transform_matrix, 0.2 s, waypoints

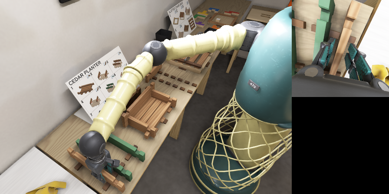R 951 35 67, -1 0 -100, 81 59 -1, 39. Camera 915 410 854, -27 -65 -71, -92 38 0
matrix: -0.585 0.811 -0.008 0.951 0.811 0.585 -0.002 0.035 0.003 -0.007 -1.000 0.067; gripper: 0.039

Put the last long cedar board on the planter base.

matrix: -0.585 0.811 -0.006 0.950 0.811 0.585 -0.002 0.035 0.002 -0.006 -1.000 0.055
